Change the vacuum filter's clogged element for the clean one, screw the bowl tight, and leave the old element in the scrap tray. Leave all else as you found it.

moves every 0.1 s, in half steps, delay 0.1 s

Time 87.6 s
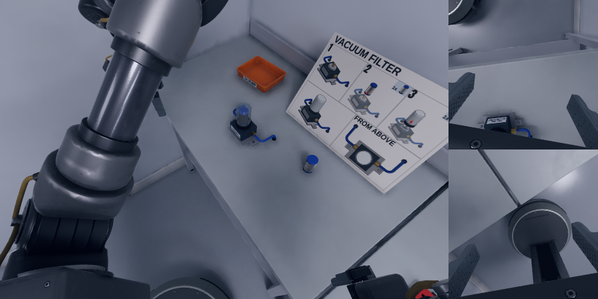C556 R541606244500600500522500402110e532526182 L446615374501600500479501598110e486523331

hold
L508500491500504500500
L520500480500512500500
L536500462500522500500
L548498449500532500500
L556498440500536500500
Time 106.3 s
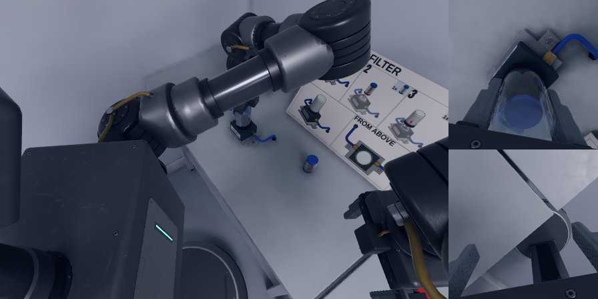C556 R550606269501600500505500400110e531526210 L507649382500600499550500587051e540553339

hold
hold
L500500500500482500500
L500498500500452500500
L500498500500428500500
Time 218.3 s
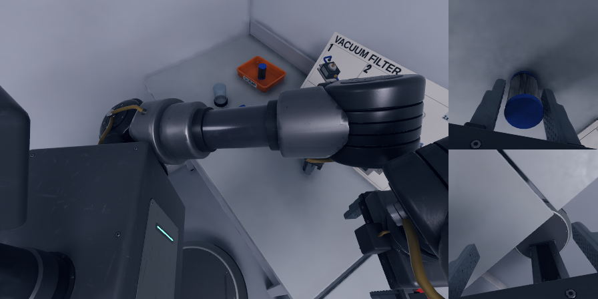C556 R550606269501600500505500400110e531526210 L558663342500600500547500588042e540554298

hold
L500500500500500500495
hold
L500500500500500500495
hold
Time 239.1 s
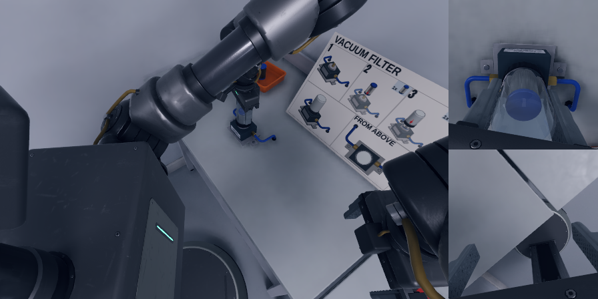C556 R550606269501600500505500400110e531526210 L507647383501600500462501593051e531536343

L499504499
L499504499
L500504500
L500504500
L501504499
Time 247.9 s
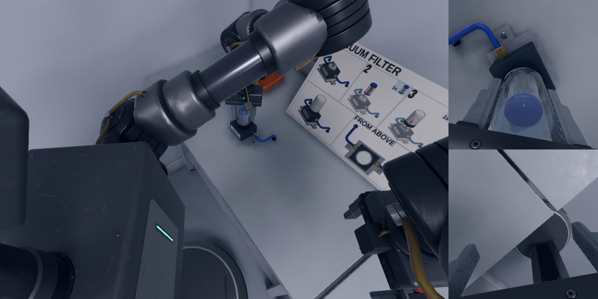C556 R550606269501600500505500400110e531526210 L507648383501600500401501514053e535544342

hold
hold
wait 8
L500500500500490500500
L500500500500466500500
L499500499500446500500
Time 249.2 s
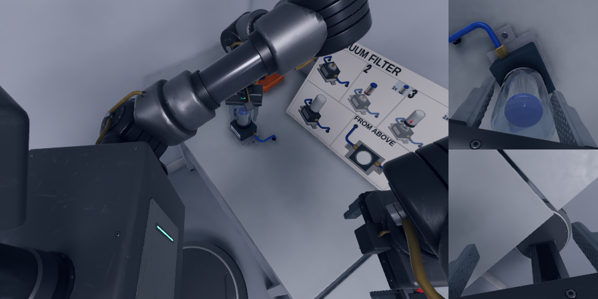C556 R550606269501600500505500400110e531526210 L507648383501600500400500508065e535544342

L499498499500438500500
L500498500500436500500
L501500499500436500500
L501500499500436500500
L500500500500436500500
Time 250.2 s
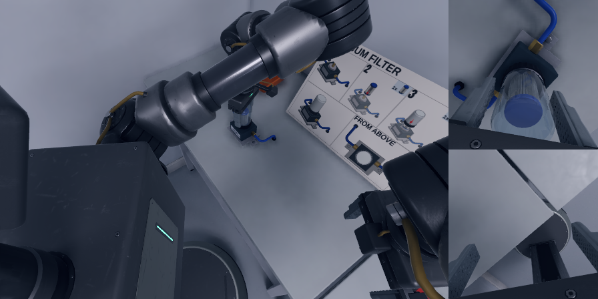C556 R550606269501600500505500400110e531526210 L507648383500600500451500413065e536545341

L500500500500436500500
L500500500500436500500
L500498500500436500500
L500498500500436500500
L500500500500436500500
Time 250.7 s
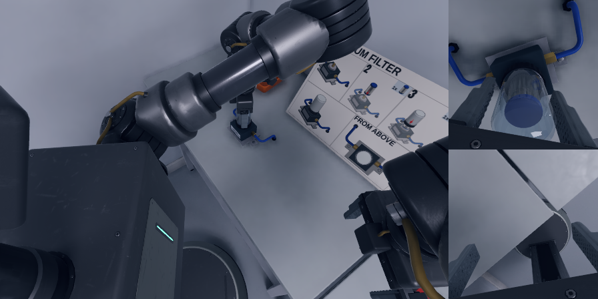C556 R550606269501600500505500400110e531526210 L507648383499600500508500400065e537546341

L500500500500436500500
L500500500500436500500
L501500499500436500500
L500500497500436500500
L499498499500436500500
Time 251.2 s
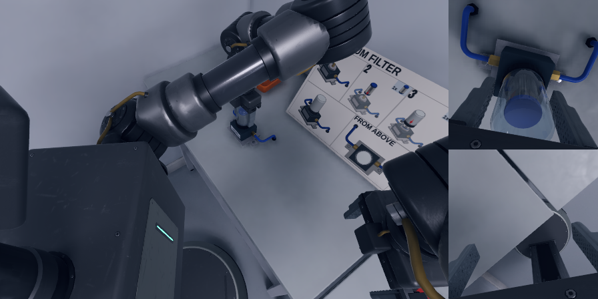C556 R550606269501600500505500400110e531526210 L507648383500600500561500421065e537547341

L499498501500436500500
L500500500500436500500
L500500500500436500500
L499500499500436500500
L499500499500446500500
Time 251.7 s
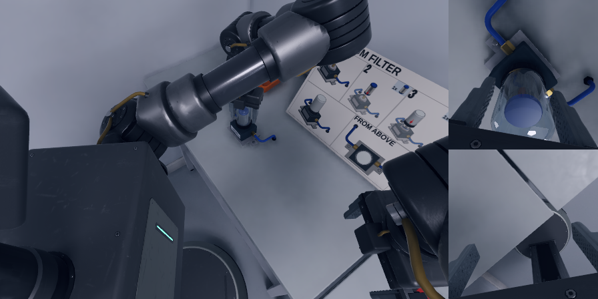C556 R550606269501600500505500400110e531526210 L506648383500600499595500467065e537547341

L500500500500470500500
hold
hold
L501500499500500500500
hold
hold
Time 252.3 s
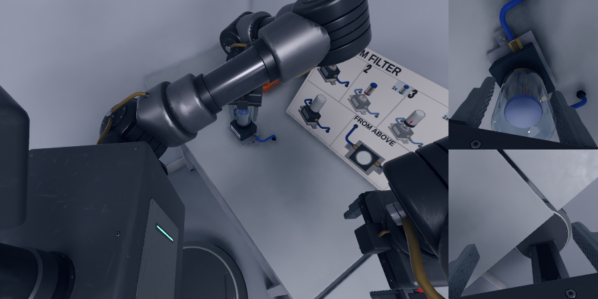C556 R550606269501600500505500400110e531526210 L506648383500600499599500486065e537548341

hold
L500500500500500500493
hold
L499500499500500500493
L499500499500500500493
L500500500500500500493
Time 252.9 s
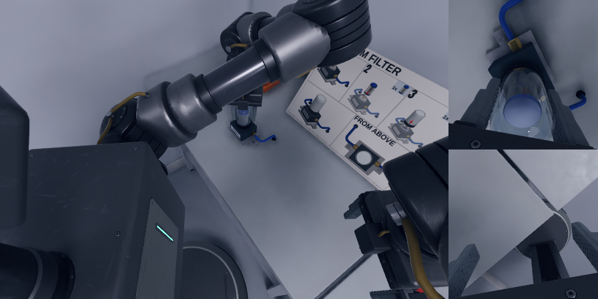C556 R550606269501600500505500400110e531526210 L507648383500600499599500486054e537548340

hold
L500498500500500500500
L500498500500500500493
L500498500500500500504
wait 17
L500498500500512500500
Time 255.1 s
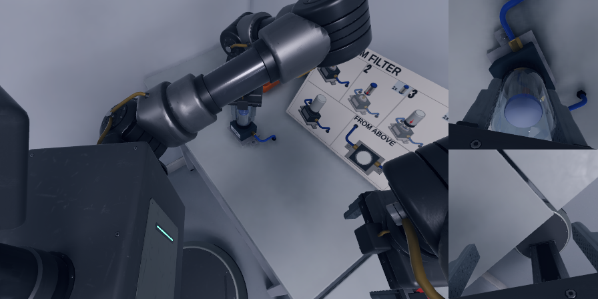C556 R550606269501600500505500400110e531526210 L506648383500600499599500486051e537548340

L500500500500544500500
L500500500500570500500
L499500499500580500500
L499500499500582500500
L500500500500582500500
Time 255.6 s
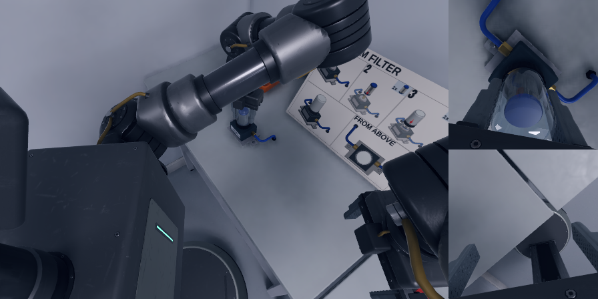C556 R550606269501600500505500400110e531526210 L506649383500600500585500447051e538548340

L500500500500582500500
L500500500500584500500
L500500500500584500500
L500500500500584500500
L500500500500582500500
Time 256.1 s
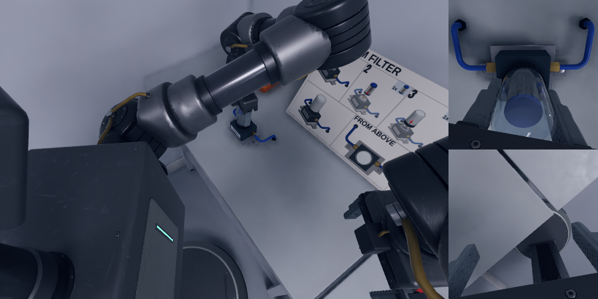C556 R550606269501600500505500400110e531526210 L506649383499600500525500403051e538549340

L500500500500582500500
L500500500500582500500
L500500500500584500500
L500500500500584500500
L500500500500582500500
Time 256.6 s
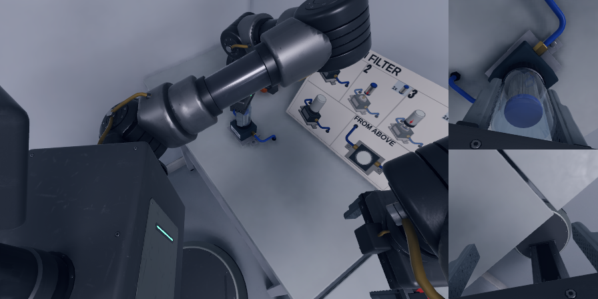C556 R550606269501600500505500400110e531526210 L507649383500600500453500412051e538550340

L500500500500582500500
L500500500500584500500
L500500500500582500500
L500500500500582500500
L500500500500582500500
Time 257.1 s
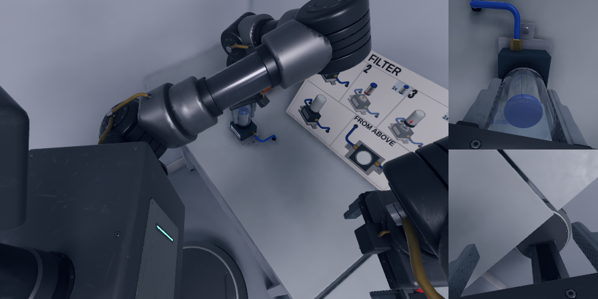C556 R550606269501600500505500400110e531526210 L507649383500600501406500467051e539551340

L500500500500570500500
L500500500500540500500
L500500500500514500500
hold
hold
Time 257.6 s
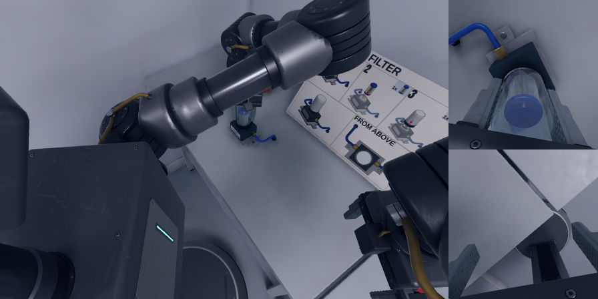C556 R550606269501600500505500400110e531526210 L507649383500600501401500514051e539551339

L500500500500500500514
hold
hold
hold
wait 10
L500500500500490500500
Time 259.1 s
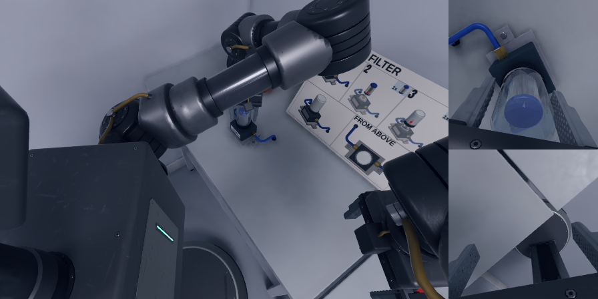C556 R550606269501600500505500400110e531526210 L507649383500600501401500514065e539551339

L500500500500466500500
L499500499500446500500
L499498499500438500500
L500498500500436500500
L501500499500436500500
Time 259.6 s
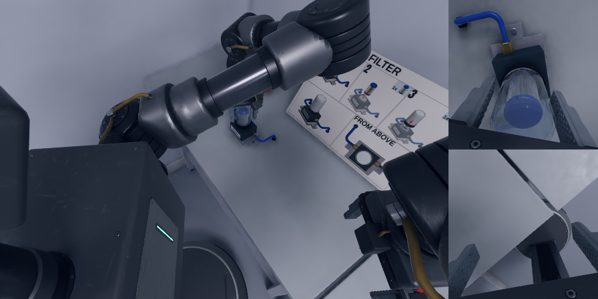C556 R550606269501600500505500400110e531526210 L507649383500600501402500481065e539552339

L501500499500436500500
L500500500500436500500
L499500501500436500500
L499500499500436500500
L499500499500436500500
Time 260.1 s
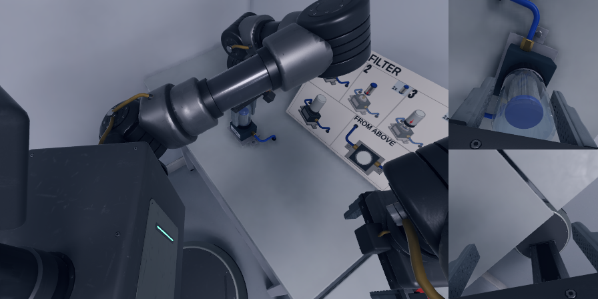C556 R550606269501600500505500400110e531526210 L507649383500600500429500430065e539552339

L499500499500436500500
L500500500500436500500
L501500499500436500500
L501500499500436500500
L501498499500438500500
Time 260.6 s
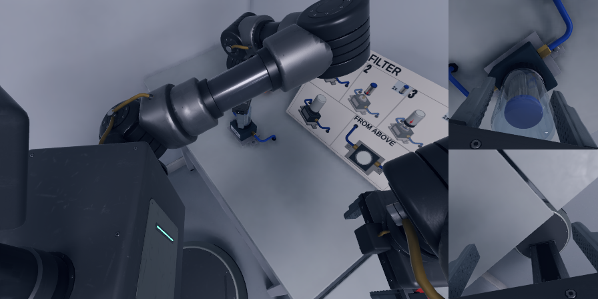C556 R550606269501600500505500400110e531526210 L507649383499600500479500402065e540553339

L500498500500436500500
L500500500500436500500
L499500501500436500500
L500500500500436500500
L499500499500436500500
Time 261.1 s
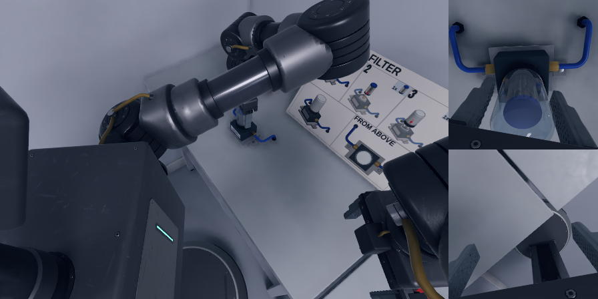C556 R550606269501600500505500400110e531526210 L507649383500600499535500406065e540553340

L499500499500436500500
L500498500500436500500
L500500500500436500500
L500500500500436500500
L500500500500436500500
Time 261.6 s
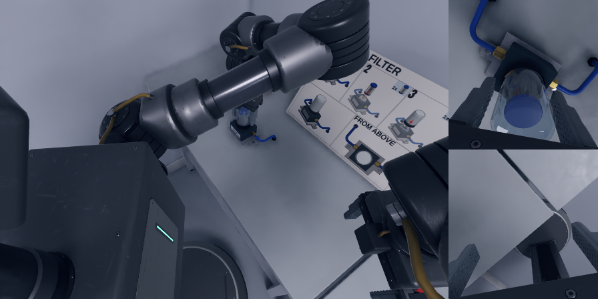C556 R550606269501600500505500400110e531526210 L506649383500600499581500441065e540554340

L500498500500436500500
L500500500500446500500
L500500500500470500500
hold
hold
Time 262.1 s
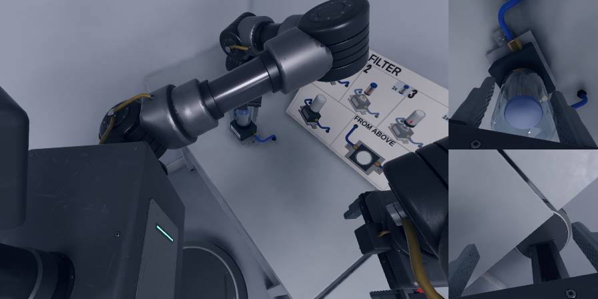C556 R550606269501600500505500400110e531526210 L506649383500600499599500485065e540554340

L500500500500500500500
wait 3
L500498500500500500493
hold
hold
L500500500500500500493
hold
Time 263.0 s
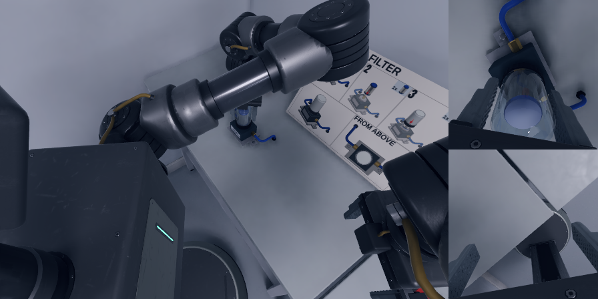C556 R550606269501600500505500400110e531526210 L506649383500600499599500486053e540554340

L499500499500500500493
hold
L500500497500500500500
hold
L501500499500500500493
L500500500500500500504
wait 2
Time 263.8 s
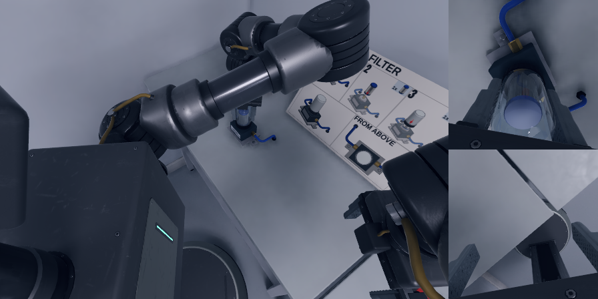C556 R550606269501600500505500400110e531526210 L506649383500600499599500486051e540554339

hold
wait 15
L501500499500512500500
L501500499500544500500
L501500499500570500500
L500500500500582500500
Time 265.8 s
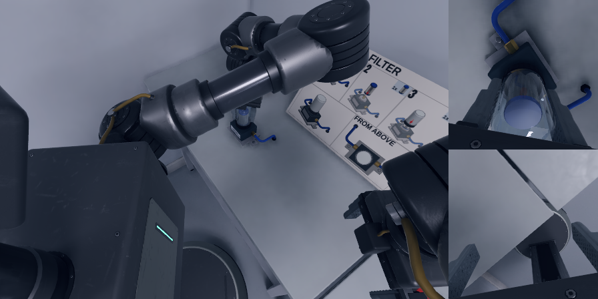C556 R550606269501600500505500400110e531526210 L507649383500600499594500467051e540554339

L500500500500582500500
L500500500500582500500
L500500500500582500500
L499500499500584500500
L499500499500584500500
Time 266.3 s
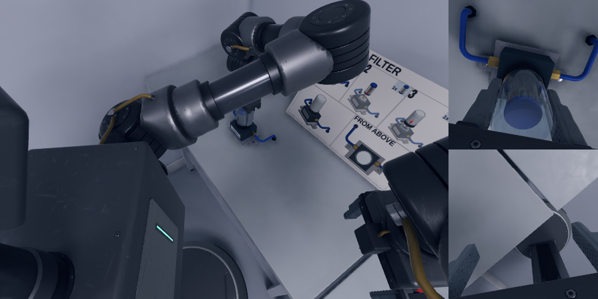C556 R550606269501600500505500400110e531526210 L507649383499600500547500412051e541555339

L499500499500584500500
L499500499500582500500
L499500499500582500500
L500500500500582500500
L500500500500584500500
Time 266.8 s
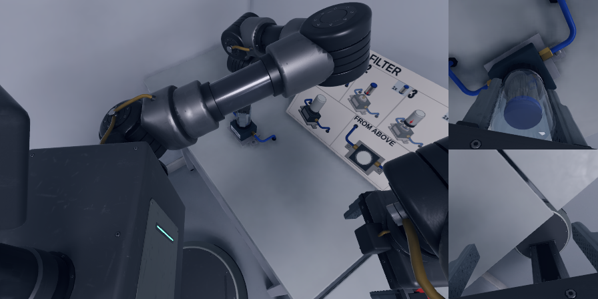C556 R550606269501600500505500400110e531526210 L507649383499600500474500403051e541556338

L500500500500584500500
L500500500500582500500
L500500500500584500500
L500500500500584500500
L500500500500582500500
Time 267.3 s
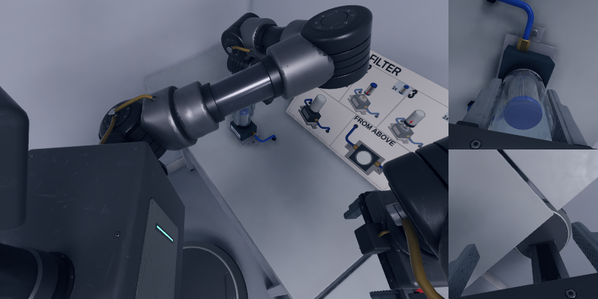C556 R550606269501600500505500400110e531526210 L507649383500600501415500447051e541557338

L500500500500582500500
L500500500500582500500
L500500500500570500500
L500500500500540500500
L500500500500514500500
